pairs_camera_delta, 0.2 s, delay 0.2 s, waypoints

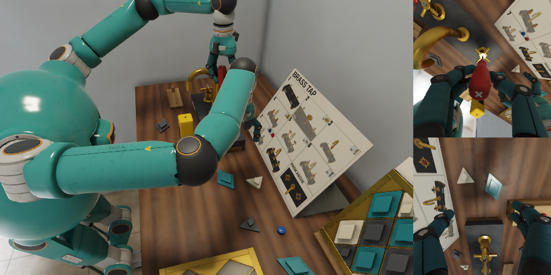R 96 11 814, 2 76 65, -97 16 -16, 104, tips 0 -61 146, 12 60 147, -12 60 147. L 52 -191 858, 3 76 65, 79 38 -48, 17, tips 0 17 145, 12 -18 146, -12 -15 145. Base. Camera 692, -2 -76 -65

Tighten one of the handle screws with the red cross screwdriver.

R: position x=+0 y=+0 z=+0 rotation rx=-0.1 ry=+0.2 rz=+0.4 thumb thumb_x=+0 thumb_y=+1 thumb_z=+0 index index_x=+0 index_y=+0 index_z=+0 middle middle_x=+0 middle_y=+0 middle_z=-1 | L: position x=+0 y=+4 z=+2 rotation rx=+1.2 ry=+36.9 rz=+31.8 grip=-15 thumb thumb_x=+0 thumb_y=-25 thumb_z=-12 index index_x=+0 index_y=+25 index_z=-11 middle middle_x=+0 middle_y=+16 middle_z=-6 | base forward=+0 left=+0 turn_left=+0.0
